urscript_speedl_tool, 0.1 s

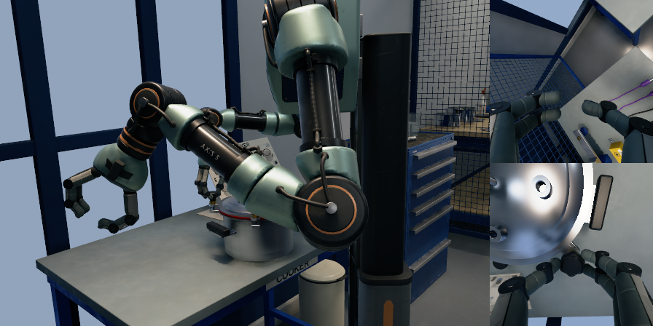R -116 365 1323, 0 100 0, -69 0 -73, 27, tips 0 -23 145, 12 21 146, -12 22 146. L -275 237 707, -58 81 4, 81 58 -6, 25, tips 0 22 130, 12 -20 131, -12 -20 130. Base. Camera 556, -1 20 98, 100 4 0

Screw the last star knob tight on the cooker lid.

speedl(in_tool([0.007, 0.012, 0.001, 0.00, -0.01, 1.96]), a=5) # right
rq_move(230) # right
set_thumb([0.000, 0.000, 0.000]) # right
set_index([0.000, 0.000, 0.000]) # right
set_middle([0.000, 0.000, 0.000]) # right
speedl(in_tool([0.000, 0.000, 0.000, 0.00, 0.00, 0.00]), a=5) # left
rq_move(205) # left
set_thumb([0.000, 0.000, 0.000]) # left
set_index([0.000, 0.000, 0.000]) # left
set_middle([0.000, 0.000, 0.000]) # left
set_base([0.000, 0.000, 0.00])
